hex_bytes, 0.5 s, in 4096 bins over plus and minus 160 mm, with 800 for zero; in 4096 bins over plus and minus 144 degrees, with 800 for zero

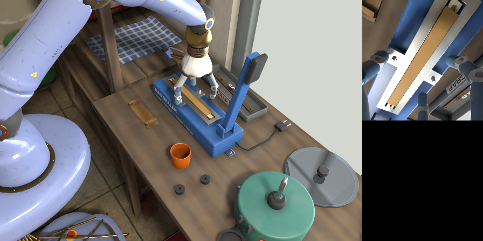R 44 677 760, -2 100 1, 82 1 58, 94, tips 0 -66 148, 43 25 150, -43 25 150. Base. Camera 1562, 0 73 69, 100 0 0

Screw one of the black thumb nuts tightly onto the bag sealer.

8037FF7118008008001038007F78008078077FE7FD7FF7FF800800800
